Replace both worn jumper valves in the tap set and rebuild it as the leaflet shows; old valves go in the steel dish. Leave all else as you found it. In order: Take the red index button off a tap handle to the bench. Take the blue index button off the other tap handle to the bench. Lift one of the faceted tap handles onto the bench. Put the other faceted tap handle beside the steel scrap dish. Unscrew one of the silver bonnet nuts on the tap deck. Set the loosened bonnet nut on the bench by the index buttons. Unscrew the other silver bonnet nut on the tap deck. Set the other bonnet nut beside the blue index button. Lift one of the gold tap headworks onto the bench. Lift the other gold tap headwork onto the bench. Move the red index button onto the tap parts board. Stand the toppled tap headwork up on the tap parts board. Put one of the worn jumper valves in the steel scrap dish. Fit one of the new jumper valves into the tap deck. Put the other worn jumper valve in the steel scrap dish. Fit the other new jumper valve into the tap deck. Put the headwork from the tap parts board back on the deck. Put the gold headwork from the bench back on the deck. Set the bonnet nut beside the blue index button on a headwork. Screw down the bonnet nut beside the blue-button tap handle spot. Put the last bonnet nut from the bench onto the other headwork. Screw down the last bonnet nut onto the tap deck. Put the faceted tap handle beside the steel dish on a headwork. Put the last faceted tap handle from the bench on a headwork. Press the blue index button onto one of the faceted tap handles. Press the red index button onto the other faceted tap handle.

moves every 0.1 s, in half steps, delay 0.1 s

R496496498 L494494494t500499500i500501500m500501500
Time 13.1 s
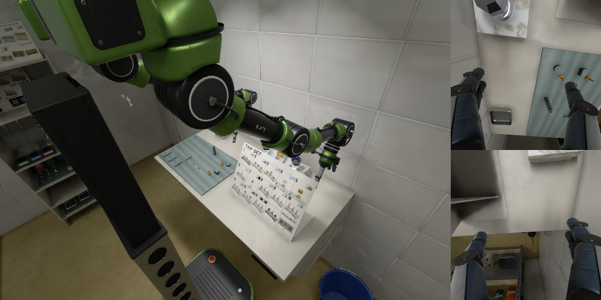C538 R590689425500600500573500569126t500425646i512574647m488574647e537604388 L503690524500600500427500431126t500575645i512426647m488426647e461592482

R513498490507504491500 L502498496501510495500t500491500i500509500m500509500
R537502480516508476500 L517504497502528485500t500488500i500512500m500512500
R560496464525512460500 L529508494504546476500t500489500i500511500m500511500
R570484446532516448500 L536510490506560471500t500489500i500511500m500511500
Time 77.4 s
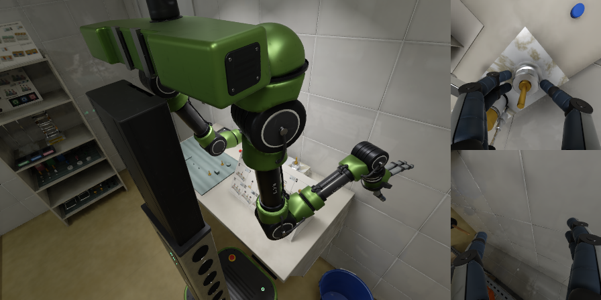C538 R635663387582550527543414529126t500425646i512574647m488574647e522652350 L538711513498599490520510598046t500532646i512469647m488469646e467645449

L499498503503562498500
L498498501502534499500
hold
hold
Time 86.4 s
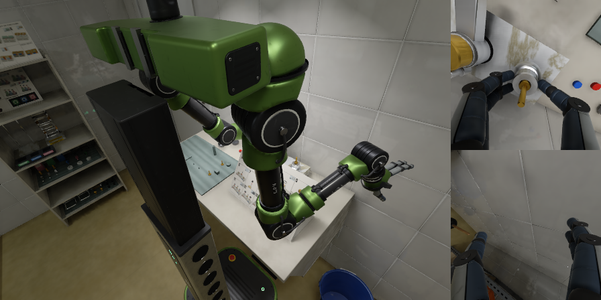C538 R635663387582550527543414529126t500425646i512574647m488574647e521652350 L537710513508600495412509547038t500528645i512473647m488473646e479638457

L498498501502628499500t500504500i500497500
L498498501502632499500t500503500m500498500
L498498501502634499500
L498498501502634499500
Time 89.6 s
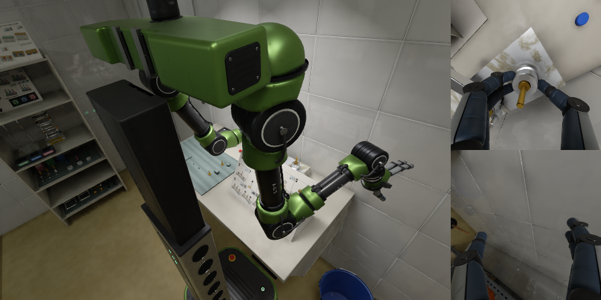C538 R635663387582550527543414529126t500425646i512574647m488574647e522652350 L537710513501599490489510599034t500526645i512475646m488475646e469645450

L496496498501362502500
L496496498499364503500
L496496498499380503500
L496496498499400503500
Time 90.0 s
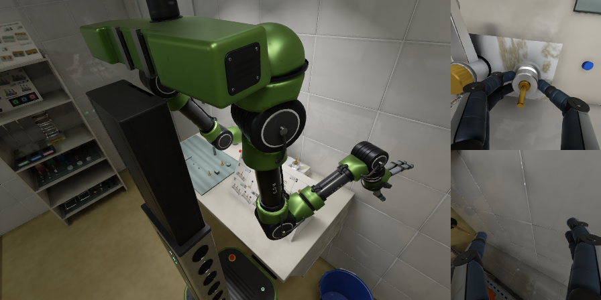C538 R635663387582550527543414529126t500425646i512574647m488574647e521652350 L537710513508600494426510567034t500526645i512475646m488475646e476641454

L497496499499434503500
hold
hold
hold
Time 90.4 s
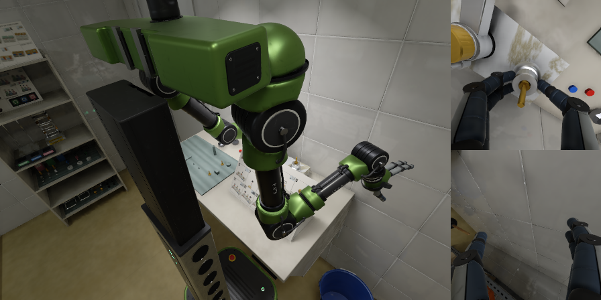C538 R635663387582550527543414529126t500425646i512574647m488574647e521652350 L537710513508600497405508530034t500526645i512475646m488475646e480637458

hold
hold
L499498498499504498500t500488497i500509498m500510498
L499498498499512498500t500496499i500503499m500503499
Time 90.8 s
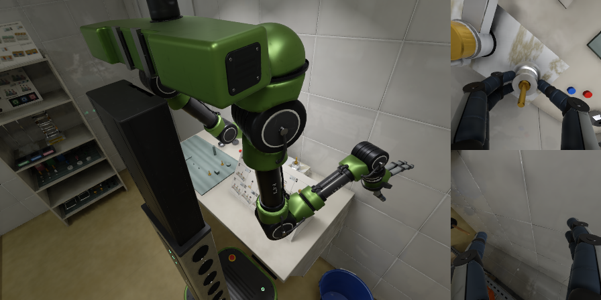C538 R635663387582550527543414529126t500425646i512574647m488574647e521652350 L537710513508600497404508528034t500526645i512475646m488475646e481637459

L497498499500528500500t500501500i500499500m500499500
L498498501500548500500t500502500i500498500m500498500
L500498500500576500500t500503500i500497500m500497500
L500500500499600498500t500503500i500497500m500496500
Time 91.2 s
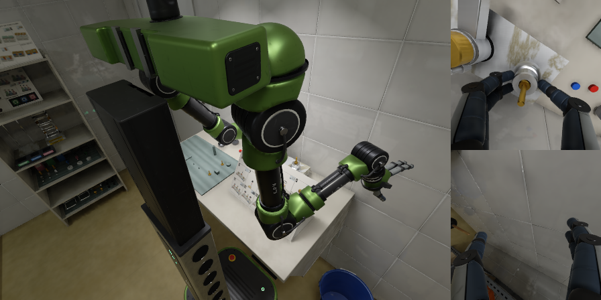C538 R635663387582550527543414529126t500425646i512574647m488574647e521652350 L537710513508600496410509543038t500528645i512473646m488473646e480638458

L500500500502618499500t500503500
L498500501502628499500i500498500
L498498501502632499500i500498500
L498498501502634499500t500501500m500499500
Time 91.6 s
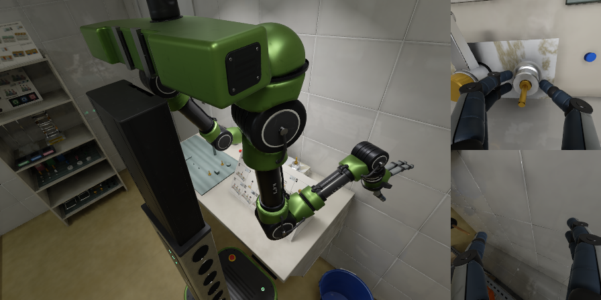C538 R635663387582550527543414529126t500425646i512574647m488574647e521652350 L537710513504599491451510587044t500531645i512470647m488470646e475642453

L498498501502634499500
L498498501503630498500i500499500
L500498500503616498500t500501500
L501498502502594496500
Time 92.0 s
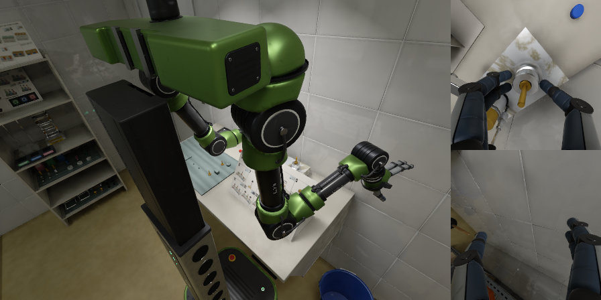C538 R635663387582550527543414529126t500425646i512574647m488574647e522652350 L538710513498599490520510598045t500532645i512469647m488469646e467645449

L499498503502562496500
L498498501501534497500
hold
L497498499
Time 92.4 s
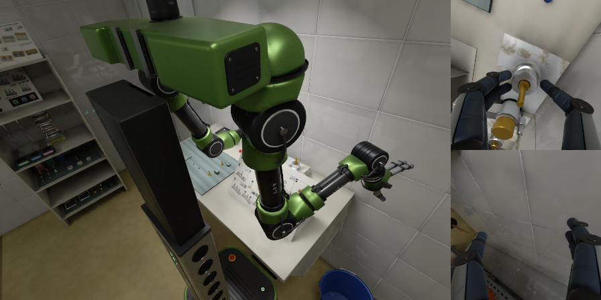C538 R635663387582550527543414529126t500425646i512574647m488574647e522652350 L538710513496600492551509586046t500532645i512469647m488469646e464647448

hold
hold
Lt500497500i500504500m500504500
Lt500496500i500505500m500505500
hold
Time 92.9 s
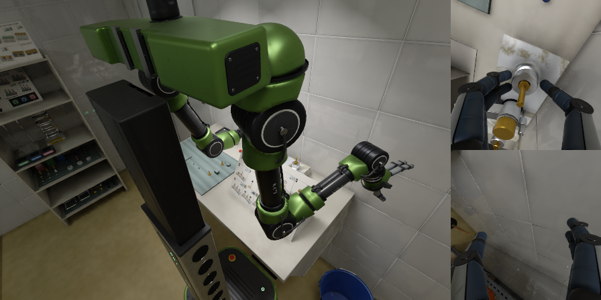C538 R635663387582550527543414529126t500425646i512574647m488574647e522652350 L538710513496600492552509585044t500531645i512470647m488470647e464647448

Lt500496500i500505500m500505500
Lt500496500i500505500m500505500
Lt500496501i500499500m500500501
Lt500500501i500501500m500501500
Lt500495498i500506498m500506498
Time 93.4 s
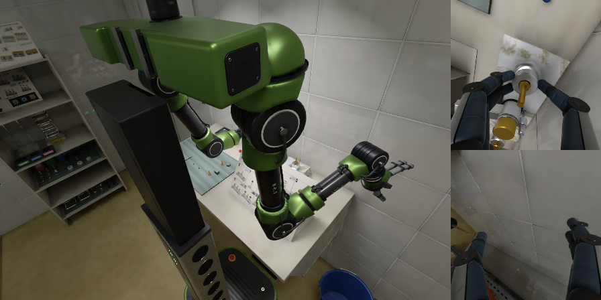C538 R635663387582550527543414529126t500425646i512574647m488574647e522652350 L538710513496600492552509585036t500527646i512473647m488474647e464647448

Lt500489496i500512497m500511497
Lt500485494i500514496m500514496
L497498499500496500500
L497496499501480502500t500485495i500513496m500513496
L497496499501456502500
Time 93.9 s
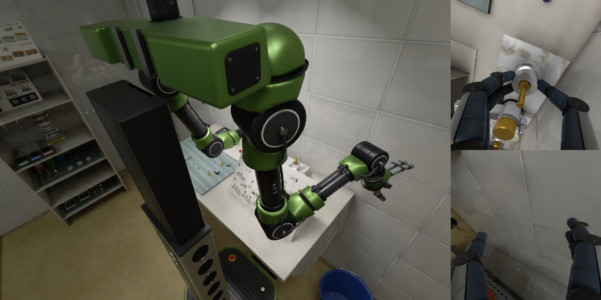C538 R635663387582550527543414529126t500425646i512574647m488574647e522652350 L538710513496600492552509585033t500525644i512475646m488475646e464647448

L497496499501424502500i500513497
L496496500503398501500
L495496499503380501500
L495496499503370501500
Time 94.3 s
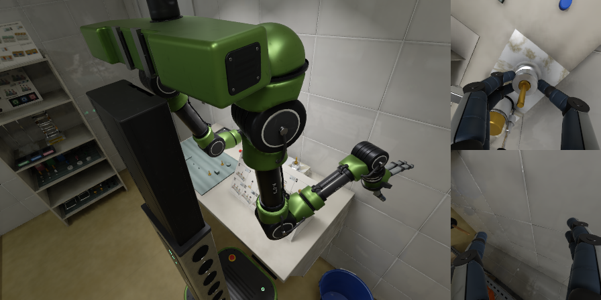C538 R635663387582550527543414529126t500425646i512574647m488574647e522652350 L537710513498600491522510597033t500525644i512475646m488476646e466646448

L495496499503364501500
L496496498503362501500
L496496498501362502500
L496496498501364502500
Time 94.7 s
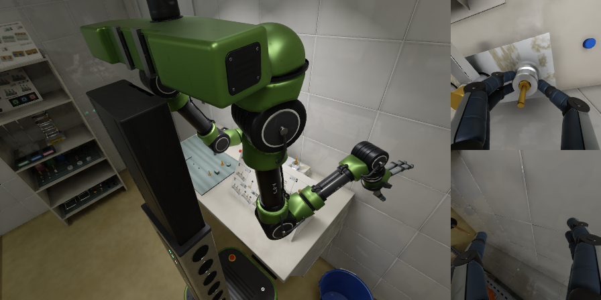C538 R635663387582550527543414529126t500425646i512574647m488574647e521652350 L537710513504600492454509588033t500526644i512476646m488476646e473643452

L496496498501380502500
L496496498501402502500
L496496498501436502500
L497496499
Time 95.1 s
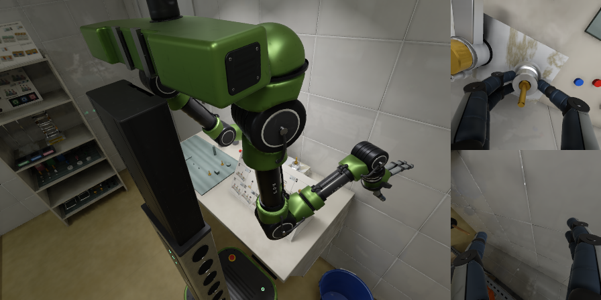C538 R635663387582550527543414529126t500425646i512574647m488574647e521652350 L537710513508600497409509541032t500526644i512476646m488476646e479638457

hold
L497496499
hold
hold
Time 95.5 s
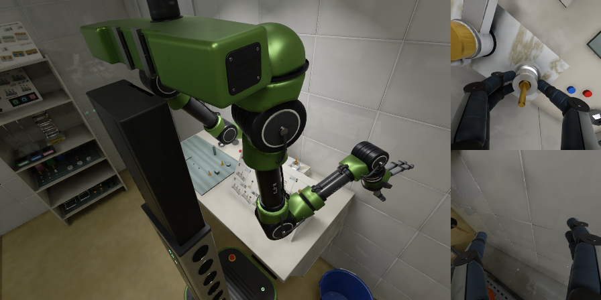C538 R635663387582550527543414529126t500425646i512574647m488574647e521652350 L537710513508600498404508528032t500525644i512476646m488476646e481637458

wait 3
L497494499
L497494499499498498500
hold
hold
L497494499500500500500
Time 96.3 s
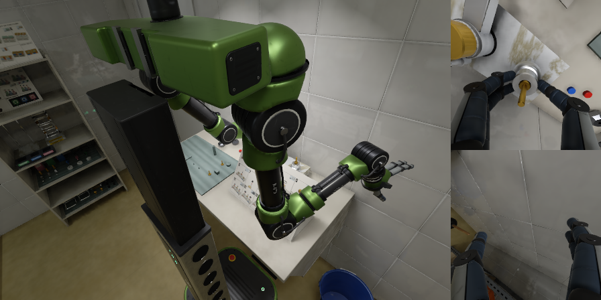C538 R635663387582550527543414529126t500425646i512574647m488574647e521652350 L537710513508600498404509527032t500525644i512476647m488476646e480637458

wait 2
L497496499500504500500t500493498i500507498m500506498
L498496501500512500500t500499500i500501500m500501500
L498496501500528500500t500502500i500498500m500498500
L498496501500548500500t500503500i500497500m500497500
L498498501500576500500t500503500i500497500m500496500
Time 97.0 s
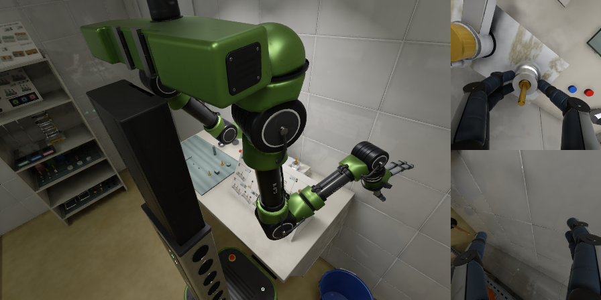C538 R635663387582550527543414529126t500425646i512574647m488574647e521652350 L537710513508600497406509532035t500527645i512474647m488475647e480637458

L498500501500600500500t500503500i500497500m500496500
L500500500502618499500
L498500501502628499500i500497500m500497500
L500498500502632499500t500502501
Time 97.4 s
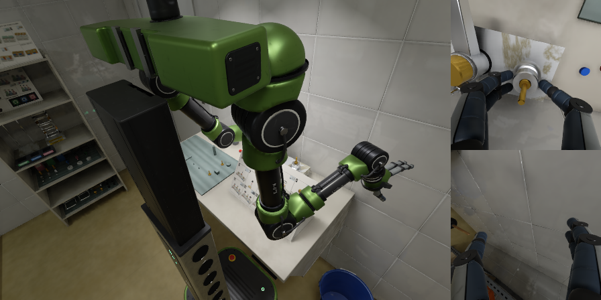C538 R635663387582550527543414529126t500425646i512574647m488574647e521652350 L537710513506600493430509571042t500530645i512471647m488471647e476640454

L498498501502634499500
L498498501502634499500
L498498501502630499500
L500498500503616498500
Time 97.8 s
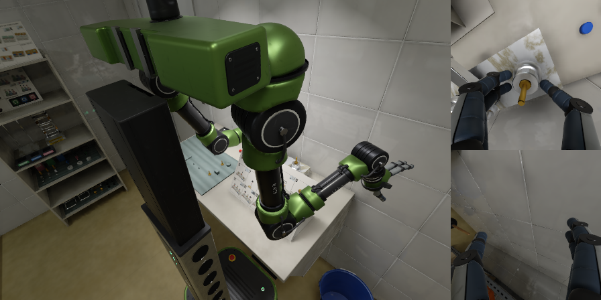C538 R635663387582550527543414529126t500425646i512574647m488574647e522652350 L537710513500599490493510599046t500532646i512469647m488469647e469645450

L501498502503594498500
L498498501503562498500
hold
hold
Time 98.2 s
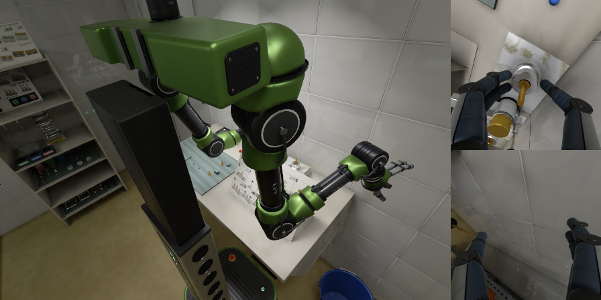C538 R635663387582550527543414529126t500425646i512574647m488574647e522652350 L538710513495600492546509588046t500532646i512469647m488469647e465647448

hold
L497498499500502500500
hold
hold
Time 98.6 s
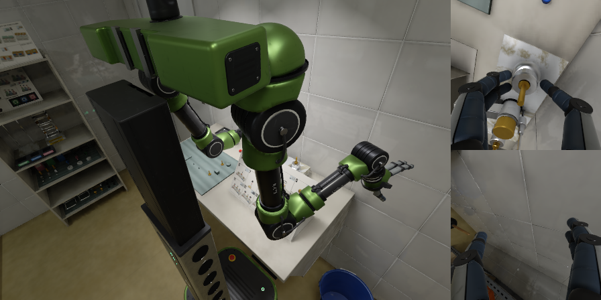C538 R635663387582550527543414529126t500425646i512574647m488574647e522652350 L538710513495600493552509585046t500532646i512469647m488469647e464647448

hold
hold
hold
L499500498
L499502498
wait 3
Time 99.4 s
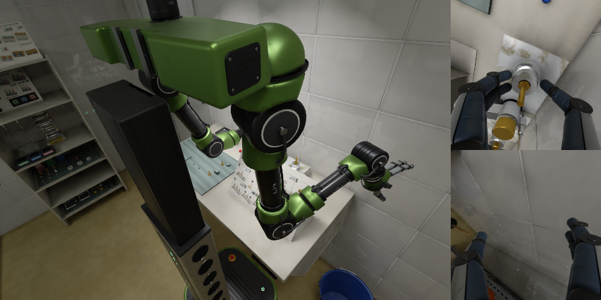C538 R635663387582550527543414529126t500425646i512574647m488574647e522652350 L538710513495600493552509585046t500532646i512469647m488469647e464647448

hold
Lt500495500i500505500m500505500
hold
Lt500495500i500505500m500505500
Lt500495500i500506500m500505500
Lt500495500i500506500m500499500
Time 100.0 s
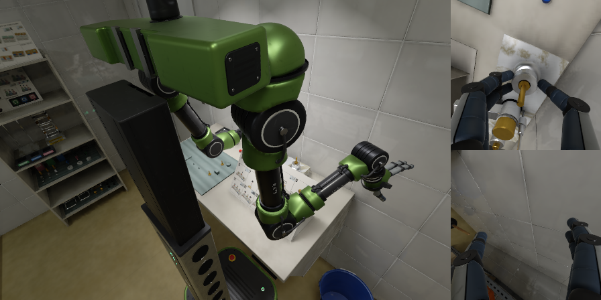C538 R635663387582550527543414529126t500425646i512574647m488574647e522652350 L538710513495600493552509585038t500528646i512473647m488473647e464647448

Lt500496499i500503499m500503499
Lt500491497i500507498m500507498
Lt500486495i500511496m500512497
L497498499500490500500t500489496i500509497m500509498
L497496499500470500500t500489497i500510497m500510498
L497496499500442500500
L497496499500412500500
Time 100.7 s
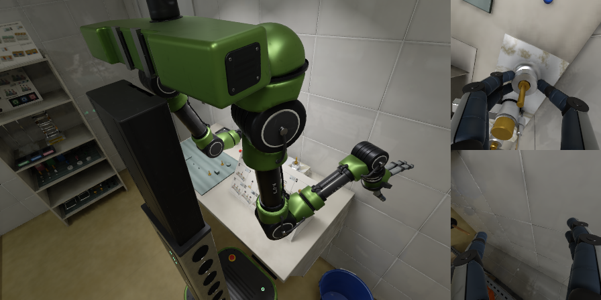C538 R635663387582550527543414529126t500425646i512574647m488574647e522652350 L538710513496600492547509588034t500525645i512475647m488474646e464647448

L496496500500388500500
L495496499500372500500t500488497
L495496499500366500500t500486495i500511497m500511497
L496496498501362502500t500484495i500512497m500512497
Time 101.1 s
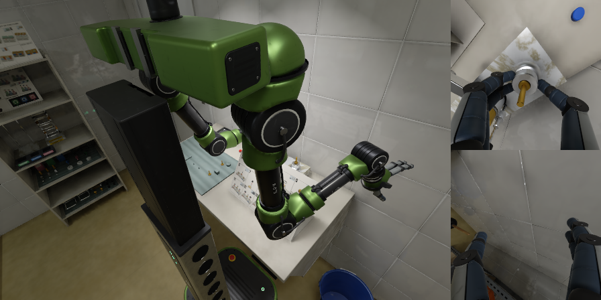C538 R635663387582550527543414529126t500425646i512574647m488574647e522652350 L537710513500600490498510599034t500526645i512475646m488474646e468645449

L496496498501362502500
L496496498501362502500
L496494498501372502500
L496496498499390503500
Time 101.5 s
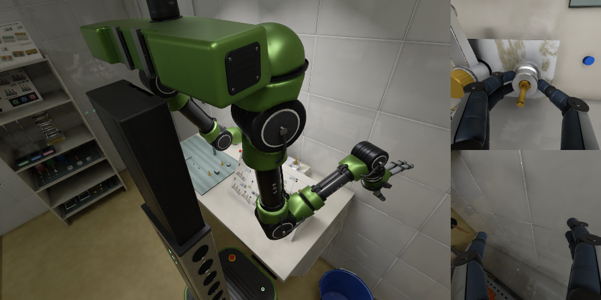C538 R635663387582550527543414529126t500425646i512574647m488574647e521652350 L537710513507600493432510573033t500526645i512475646m488475646e475641454

L496496498499418503500
L497496499499450503500
hold
hold
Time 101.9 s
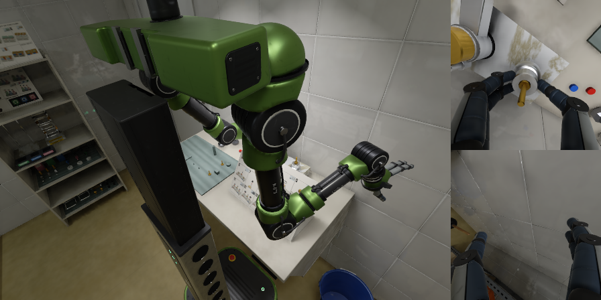C538 R635663387582550527543414529126t500425646i512574647m488574647e521652350 L537710513508600498405509531033t500526645i512475647m488475646e480637458

hold
hold
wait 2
L499496498499504498500t500488496i500509497m500510497
L499498498499512498500t500496499i500503499m500503499
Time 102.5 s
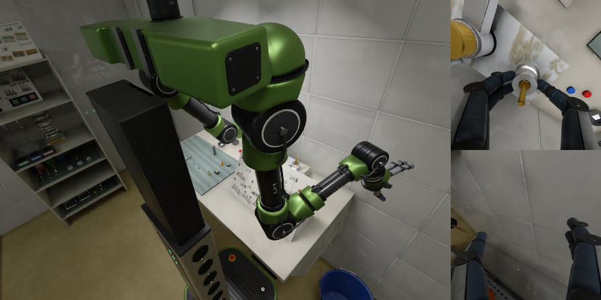C538 R635663387582550527543414529126t500425646i512574647m488574647e521652350 L537710513508600498404508527033t500526645i512475647m488475646e481637459

L499498498500528500500t500501500i500499500m500499500
L500498500500548500500t500502500i500498500m500498500
L500498500502576499500t500503500i500497500m500497500
L498498501502600499500t500503500i500496500m500495500
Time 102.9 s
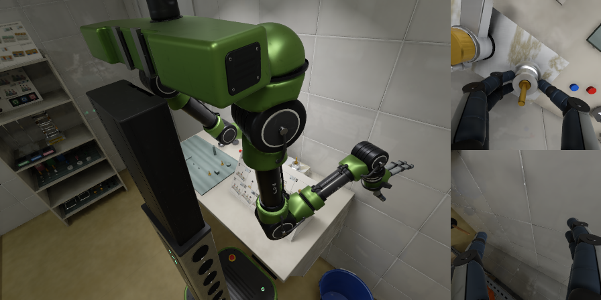C538 R635663387582550527543414529126t500425646i512574647m488574647e521652350 L537710513508600496408509538037t500528645i512474647m488473647e480638458

L498500501502618499500t500504500i500495500
L498500501500628500500
L498498501500632500500i500498500
L498498501502634499500
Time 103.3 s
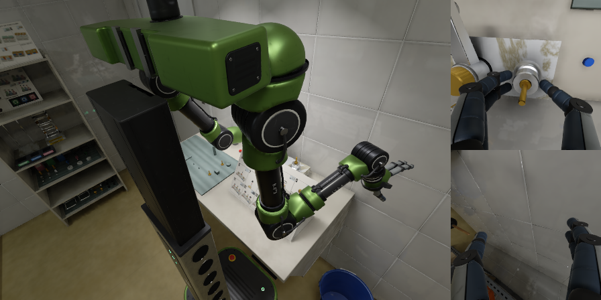C538 R635663387582550527543414529126t500425646i512574647m488574647e521652350 L537710513505600492443510582045t500532645i512469647m488469647e474642453

L498498501502634499500
L498498501503630498500
L500498500503616498500
L501498502503594498500
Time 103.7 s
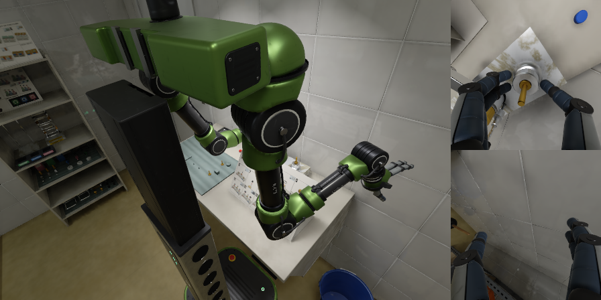C538 R635663387582550527543414529126t500425646i512574647m488574647e522652350 L537710513498599490511510599047t500533645i512469647m488469647e467645449

L499498503503562498500
hold
hold
hold
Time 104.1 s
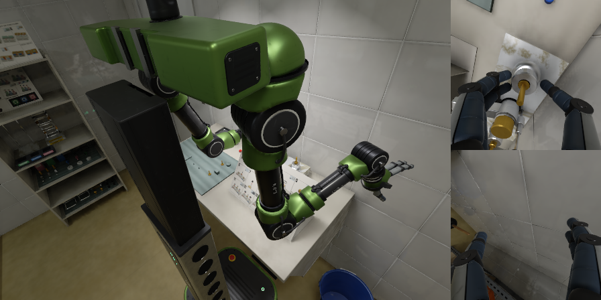C538 R635663387582550527543414529126t500425646i512574647m488574647e522652350 L538710513495600493550509586047t500533645i512469647m488469647e464647448

L497498499500502500500
hold
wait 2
Lt500496500i500504500m500504500
Li500505500m500505500
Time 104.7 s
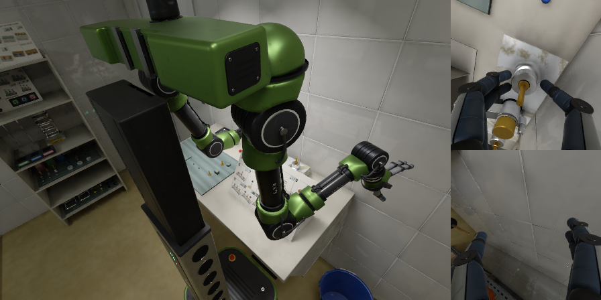C538 R635663387582550527543414529126t500425646i512574647m488574647e522652350 L538710513495600493552509585047t500532645i512469647m488469647e464647448

Lt500496500i500505500
Lt500496500i500505500m500505500
Lt500496500i500501500m500500499
Lt500496500i500499500m500499500
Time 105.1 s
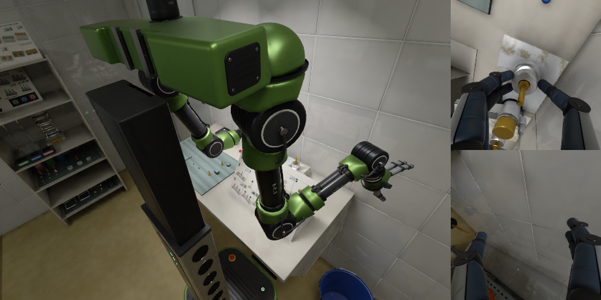C538 R635663387582550527543414529126t500425646i512574647m488574647e522652350 L538710513495600493552509585038t500528645i512473647m488473647e464647448

Lt500500501i500501500m500501500
Lt500495498i500507498m500507499
Lt500489496i500513497m500512497
Lt500484494i500515496m500514496
L499498498500496500500
L499498498500480500500
L496496498499456498500
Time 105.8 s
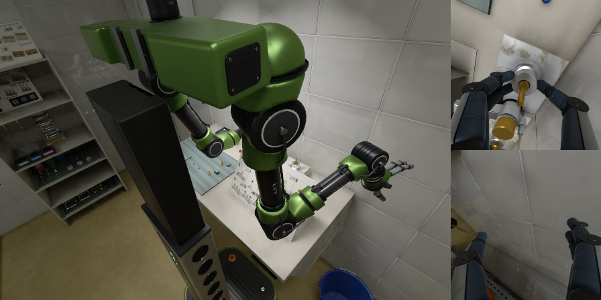C538 R635663387582550527543414529126t500425646i512574647m488574647e522652350 L538710513495600493551509585033t500525644i512474646m488474646e464647448

L496496498499426498500
L496496498500400500500
L496496498498380501500
L496496498501368502500
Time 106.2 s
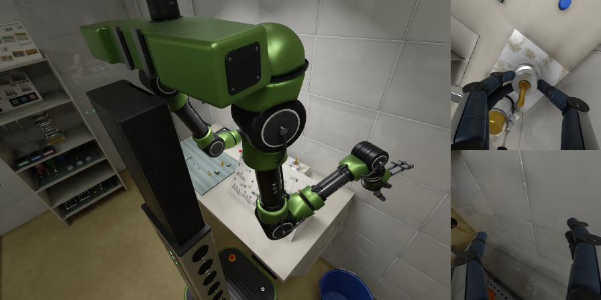C538 R635663387582550527543414529126t500425646i512574647m488574647e522652350 L537710513498600491523509597033t500525644i512475646m488475646e466646448

L496496498501364502500
L496496498501362502500
L496496498501362502500
L496496498499364503500
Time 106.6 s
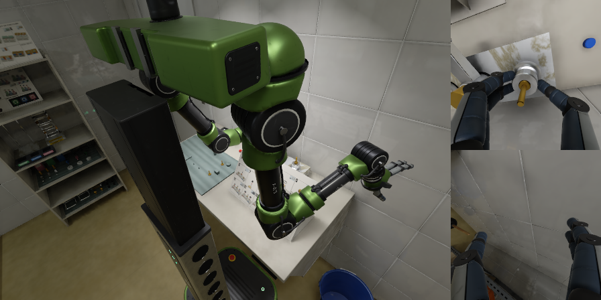C538 R635663387582550527543414529126t500425646i512574647m488574647e521652350 L537710513505600492455510589033t500525644i512475646m488475646e473643452

L498496497499380503500
L498496497499400503500
L498496497499434503500
hold
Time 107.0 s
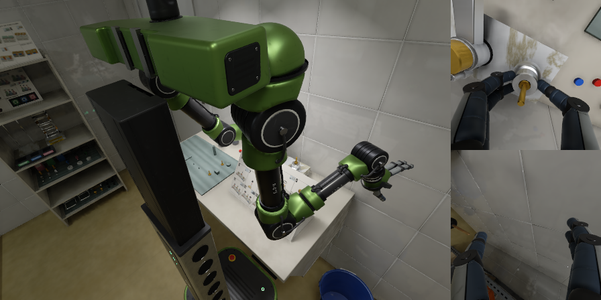C538 R635663387582550527543414529126t500425646i512574647m488574647e521652350 L537710513508600496410509542033t500525644i512475646m488475646e479638457

hold
hold
L499496498499498498500
hold
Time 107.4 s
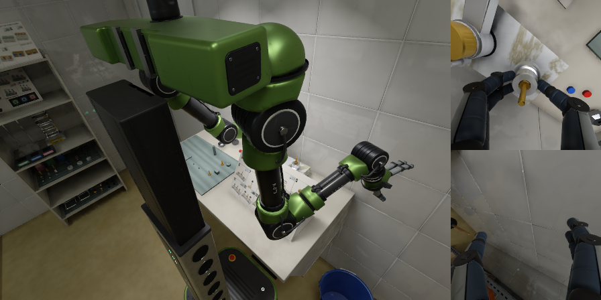C538 R635663387582550527543414529126t500425646i512574647m488574647e521652350 L537710513508600497404508527033t500525644i512475646m488475646e481637459

hold
L499498498500504500500t500489497i500509498m500509498
L499498498500512500500t500496499i500503499m500503499
L499498498502528499500t500501500i500499500m500499500
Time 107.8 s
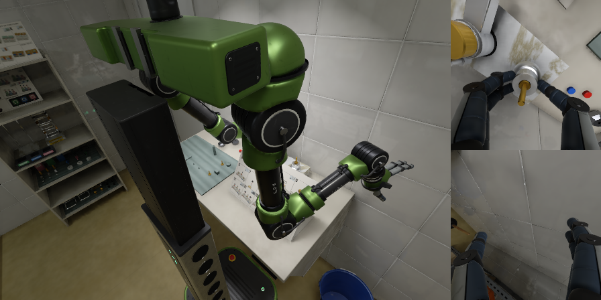C538 R635663387582550527543414529126t500425646i512574647m488574647e521652350 L537710513508600497404509527033t500525644i512475646m488475646e481637459

L500498500501548497500t500502500i500498500m500498500
L500500500501576497500t500503500i500497500m500497500
L498500501500600500500t500503500i500496500m500496500
L498500501500618500500
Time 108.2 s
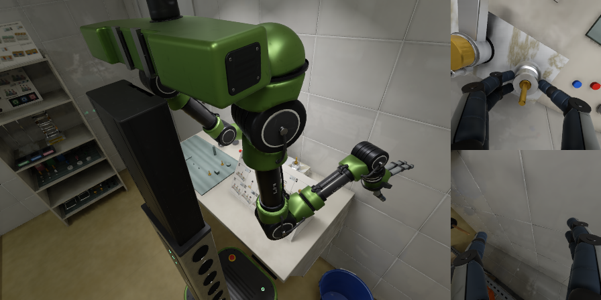C538 R635663387582550527543414529126t500425646i512574647m488574647e521652350 L537710513508600495412509547038t500529645i512473646m488473646e479638457

L498500501502628499500t500502500
L498498501502632499500t500501500i500498500
L498498501502634499500m500499500
L498498501502634499500t500501500m500499500
